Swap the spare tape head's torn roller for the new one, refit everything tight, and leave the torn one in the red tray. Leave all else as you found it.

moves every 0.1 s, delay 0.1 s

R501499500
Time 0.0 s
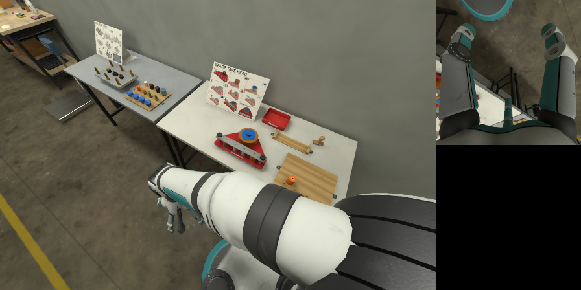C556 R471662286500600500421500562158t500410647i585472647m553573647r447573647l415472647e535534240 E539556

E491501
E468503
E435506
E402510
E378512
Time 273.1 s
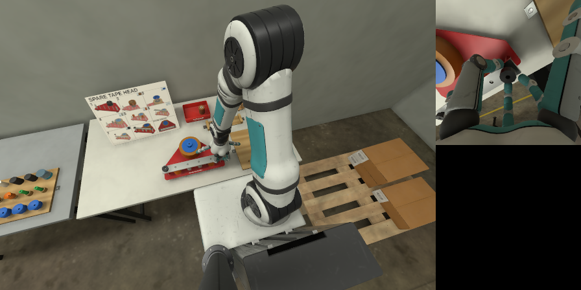C561 R506698340500600500522500403038t500473647i613464629m517522646r484521647l387464629e521539310 E485561

Rt500505500r504496500
R501499499500502500500t500505500m497496500r504496500
R501499499500503500500t500501500m497496500r501499500
R501500500501506500500t500500499m497496500
R502500500501510500500t500507497m498497498r503494497
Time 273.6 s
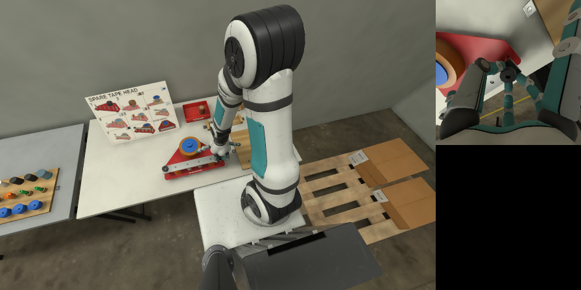C561 R506697340500600500518500402028t500478648i613464629m513518647r487518648l387464629e522539310 E485561

R501499499500518500500t500522488i497500502m490487491r512483489l503501503
R501499500500527500500t500533478i494501505m483478482r518474480l506502505
R501499500500538500500t500534475i494502505m482476480r519472478
R502499499500547500500t500536472i494502505m480474477r519469475l506502505
R502499499500550500500i494502505l506502505
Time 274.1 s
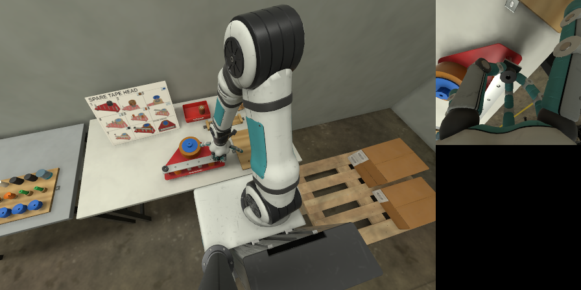C561 R506698340500600500476501403024t500481646i608464633m512516646r489518647l392465633e521539310 E485561

R501499499500551500500i494502505l506502505
R501499499500552500500i494502504l506502504
R501498500500551500500i494502504l506502504
R502498500500551500500l507502504
R502499500500552500500t500535473i494502503l507502504
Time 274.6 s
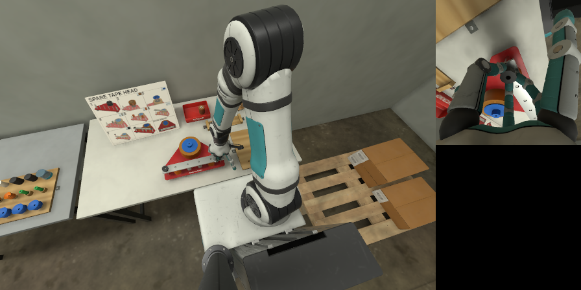C561 R506698340501600500407500464024t500481646i599468640m512517646r489518647l400468639e521539310 E485561

R502498500500552500500i495502503l507502504
R502498500500553500500i495502503l506502503
R502499500500554500500i495502502l505502502
R502498500500554500500
R502498500500554500500
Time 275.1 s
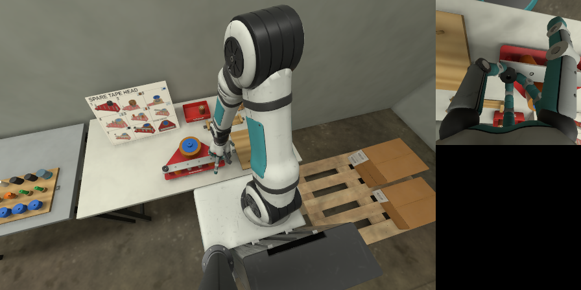C561 R507698340500600499419501559024t500481646i593470644m513516646r490518647l410471644e522539311 E485561

R502498500500554500500i499500501r517468475
R502498500500554500500
R502498500500554500500
R502498500500554500500
R502498500500554500500
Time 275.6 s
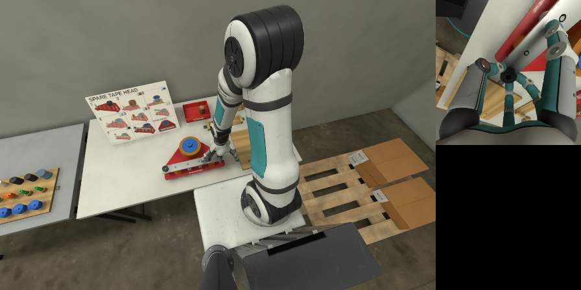C561 R507698340500600499507501600024t500480646i590471645m513516646r490518647l411471645e522539311 E485561

R502498499500553500500
R502498499500552500500
R502498499500552500500m479475477r516468475
R502498499500552500500
R503498499500551500500
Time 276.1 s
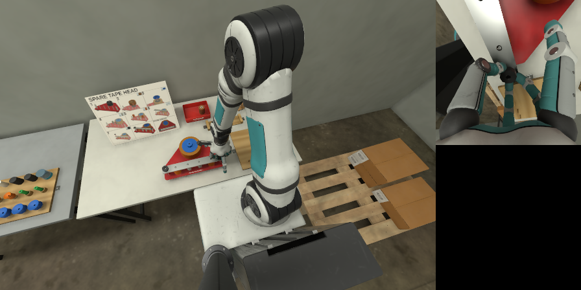C561 R506698340499600499588501548024t500480646i590471645m512516646r489517647l411471645e522539311 E485561

R503498499500551500500
R502498498500552500500
R502498498500552500500
R502498498500549499500
R502498498500538499500
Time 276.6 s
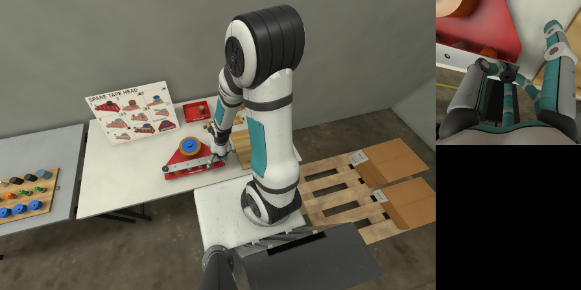C561 R506698340499600500584501446024t500480646i590471645m510517646r487516647l411471645e522539310 E485561

R501498498500525500500m483474478r520470474
R501498498500512500500
hold
R501498499500500500500
hold
